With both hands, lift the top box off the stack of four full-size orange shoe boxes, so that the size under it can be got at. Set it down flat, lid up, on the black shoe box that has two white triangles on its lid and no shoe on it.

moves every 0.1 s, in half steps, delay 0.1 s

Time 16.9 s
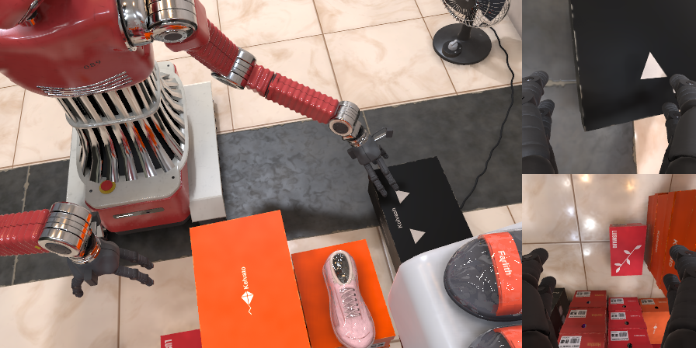C558 R403746342500600500599500514126t518426647i518574647m482574647r482426647e327713360 L566826449549583473501468405126t518574647i518426647m482426647r482574647e468745489

L541536482
L524536477
L506524475
L489518478503496501500r500496502
L477514480504492501500r500492504
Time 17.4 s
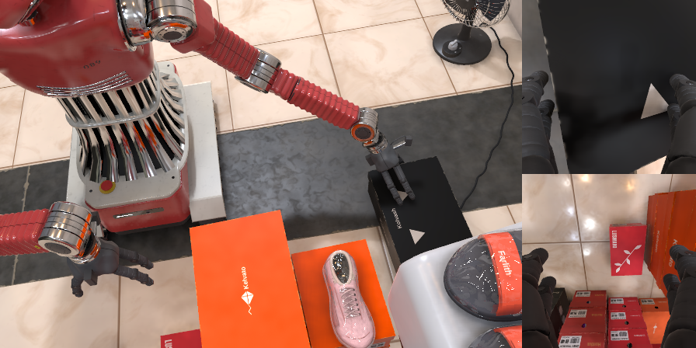C558 R403746342500600500599500514126t518426647i518574647m482574647r482426647e327713360 L574833444548582470500466406126t518574647i518426647m482426647r482581643e476745480

L470512478504488501500r500490505
L463510472504486501500r500488505
L458510463504484501500m500502500r500486506
L455510460506482500500m500503501r500485506
L456510458507482502500i500504501m500504501r500484506
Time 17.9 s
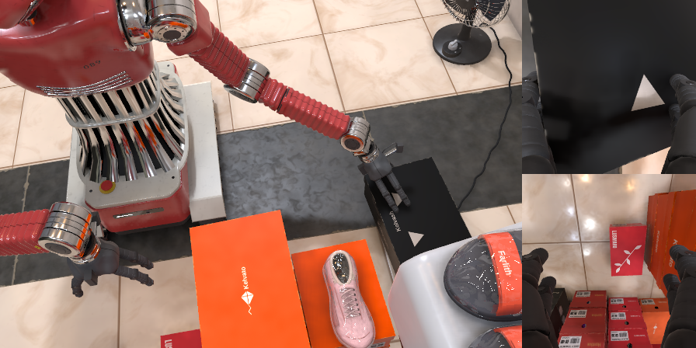C558 R403746342500600500599500514126t518426647i518574647m482574647r482426647e327713360 L567833438552582475511465407126t518574647i518423646m482423645r482581644e464751475

L458510457507482502500m500504501r500483506
L463510459507484502500i500506502m500505502r500482507
L466510461507486502500r500482507
L472512467509488501500i500508503m500506503r500481507e474510454
L476512472509490501500i500509504m500507504e480508460
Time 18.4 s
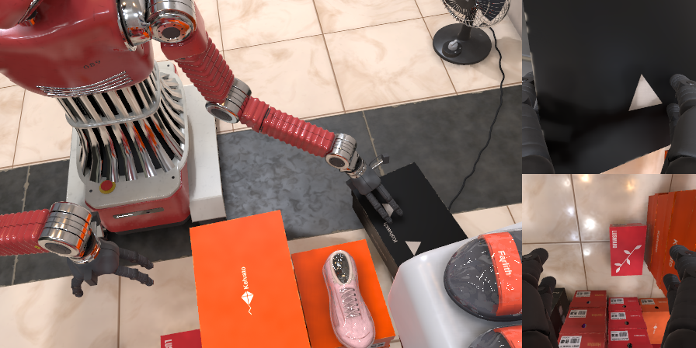C558 R403746342500600500599500514126t518426647i518574647m482574647r482426647e327713360 L559833430554582483525464410126t518574647i518422645m482423645r482578645e454755465

L484510482i500510504m500508504r500480507e488504470
Li500510504m500509504r500479507
Li500511504r500477508
Lm500509504r500476508
L493506498i500511504m500509504r500475508
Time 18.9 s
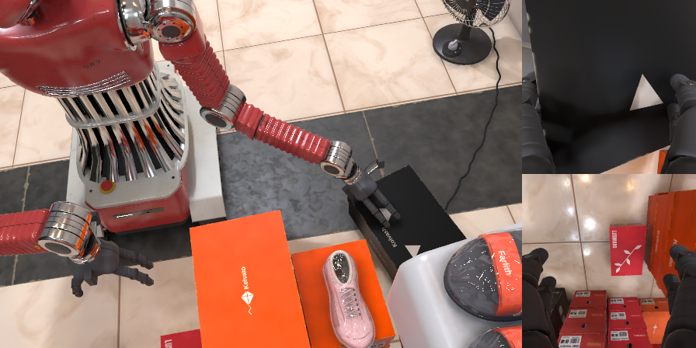C558 R403746342500600500599500514126t518426647i518574647m482574647r482426647e327713360 L557833428555582485528465411126t518574647i518423645m482424646r482579644e453755463

L486492509i500512504m500509504r500474508
L483474518i500512504m500509503r500473508
L487456519m500507502r500476506
L494442515506504500500
L501434510506518500500i500495499m500496499r500506499
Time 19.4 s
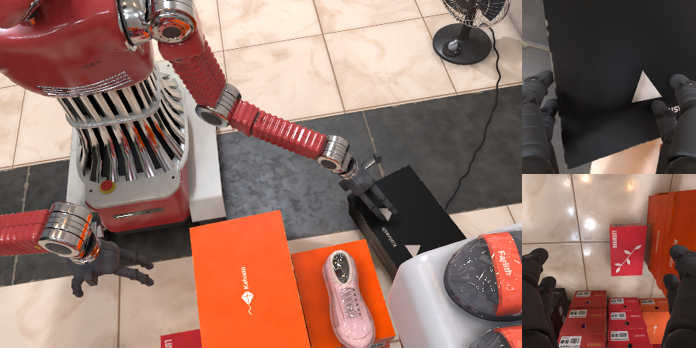C558 R403746342500600500599500514126t518426647i518574647m482574647r482426647e327713360 L555827430554583486527467410124t518574647i518434649m482433649r482555652e448755467

L506440511508528499500i500492498m500493498r500518496
L516458510508534499500r500519495
L526474508507534502500i500496498r500512496
L532486508507536502500e563472555
L530494509506536500500m500499499
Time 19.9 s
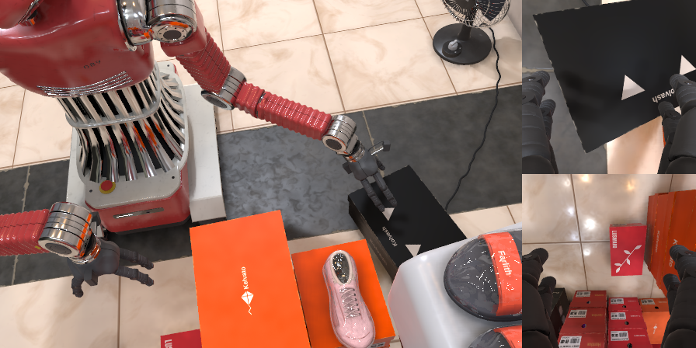C558 R403746342500600500599500514126t518426647i518574647m482574647r482426647e327713360 L559815432549584478502474404126t518574647i518427647m482427647r482572647e458750481

L530498507506536500500
L529500505506534500500
L530500507506536500500
L527500506507536502500
L527498506507534502500
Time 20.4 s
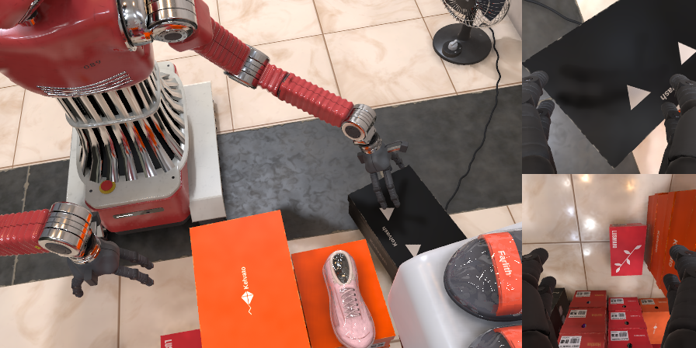C558 R403746342500600500599500514126t518426647i518574647m482574647r482426647e327713360 L566816434540586469470480407126t518574647i518426646m482426647r482573647e474742489

L529498505506534500500
L530500507508534499500
L529500505508536499500
L531500504506536500500
L534502506506536500500
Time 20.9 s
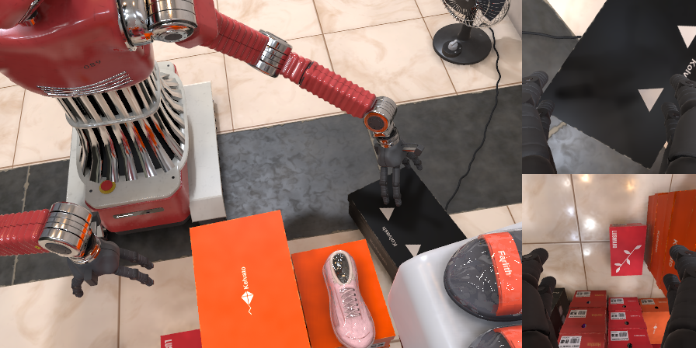C558 R403746342500600500599500514126t518426647i518574647m482574647r482426647e327713360 L574817435529589464441487420126t518574647i518426646m482426646r482573647e488735487

L540510506508536499500
L535524505506532500500
L520544502504522501500
L502558499504512501500
L491552497
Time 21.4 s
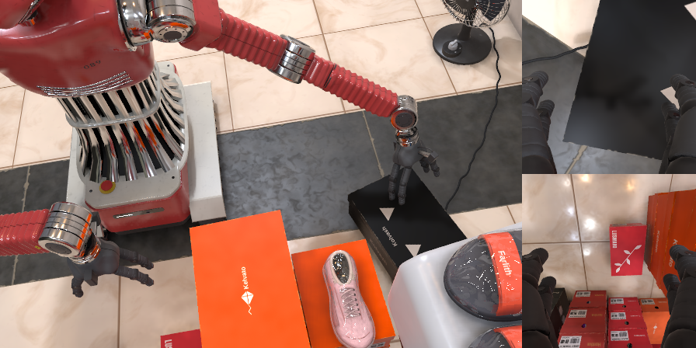C558 R403746342500600500599500514126t518426647i518574647m482574647r482426647e327713360 L581824436519591462422490438126t518574647i518426646m482426646r482573647e500731471

L485532494
L475526502502502499500
L472524509504504499500r500494503
L466520513508506497500r500492504
L463518514508506497500r500490504
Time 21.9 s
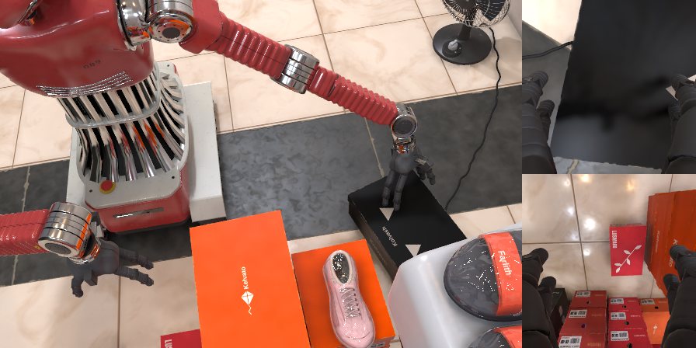C558 R403746342500600500599500514126t518426647i518574647m482574647r482426647e327713360 L578829435516590460421487440126t518574647i518426646m482426646r482581643e499732470

L458518518508506499500r500487505
L450520521508508499500r500486505
L442522521508508499500m500507503r500485506
L434524524508508499500m500511505r500484506
L430524523509508501500m500514507r500483507
